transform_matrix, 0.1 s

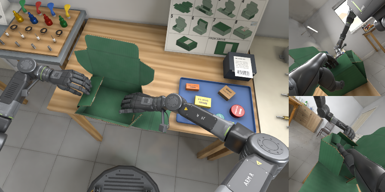R 433 -74 801, 6 42 -91, 21 88 42, 0, tips 56 104 74, 21 88 126, 8 88 127, -12 91 122, -32 97 106. L 477 134 881, -13 -63 -77, 16 75 -64, 53, tips 15 -12 124, 21 -82 125, 4 -78 124, -13 -82 122, -27 -85 109. Base. Camera 134 -151 1528, 46 3 -89, 4 -100 -1
right matrix: -0.977 0.208 0.056 0.433 0.211 0.882 0.422 -0.074 0.039 0.424 -0.905 0.801; gripper: 0.000; thumb: 0.056 0.104 0.074; index: 0.021 0.088 0.126; middle: 0.008 0.088 0.127; ring: -0.012 0.091 0.122; little: -0.032 0.097 0.106
left matrix: -0.978 0.161 -0.130 0.477 0.207 0.750 -0.628 0.134 -0.003 -0.641 -0.767 0.881; gripper: 0.053; thumb: 0.015 -0.012 0.124; index: 0.021 -0.082 0.125; middle: 0.004 -0.078 0.124; ring: -0.013 -0.082 0.122; little: -0.027 -0.085 0.109
base: 0.000 0.000 0.000

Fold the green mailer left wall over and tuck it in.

right matrix: -0.977 0.208 0.034 0.430 0.203 0.886 0.417 -0.073 0.057 0.415 -0.908 0.794; middle: 0.002 0.087 0.125; ring: -0.013 0.091 0.122; little: -0.033 0.099 0.105
left matrix: -0.978 0.170 -0.118 0.476 0.207 0.809 -0.550 0.126 0.002 -0.563 -0.826 0.878; little: -0.028 -0.085 0.109
